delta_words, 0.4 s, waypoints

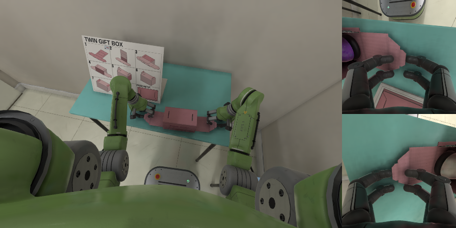R 229 690 307, -31 95 4, -94 -31 12, 22, tips 18 -19 131, 18 19 131, -18 17 130, -18 -18 131. L -130 690 353, 31 95 -4, -94 31 12, 21, tips 18 19 131, 18 -18 130, -18 -18 130, -18 18 130. Base. Camera 1515, 0 89 46, 100 0 0

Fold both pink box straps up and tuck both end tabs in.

R right 1 down 6 tipnear 2 tipright 15 close 3t500502500i500499501m500502500r500500500 L right 2 down 6 near 1 tipaway 2 tipleft 14 close 2t500498499i500500500m500500500r500500500 B500500500
